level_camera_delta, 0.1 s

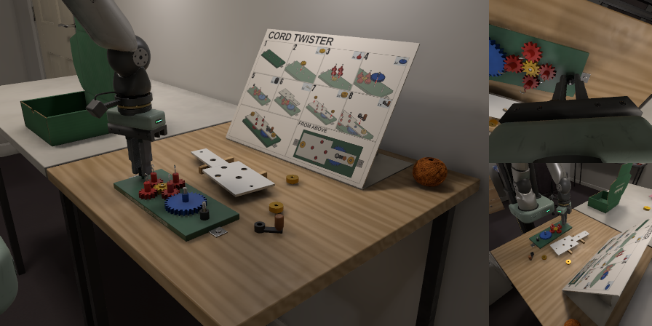R -212 348 827, 0 100 0, -87 0 50, 15. Camera 383, -1 38 93, 100 2 0

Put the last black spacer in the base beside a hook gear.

R500507500500500500486
